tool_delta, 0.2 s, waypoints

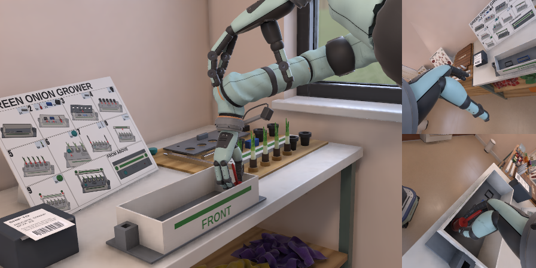R 59 362 976, 25 96 13, -61 26 -75, 15, tips 14 25 104, 20 56 105, 5 50 104. L 68 86 654, 0 100 0, 99 0 -16, 81, tips 13 10 103, 18 -89 104, 3 -90 105. Base. Camera 421, -1 25 97, 100 5 0

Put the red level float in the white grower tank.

R499504503500500500485t502510497i499490497m500499500 L500500500 B500500500
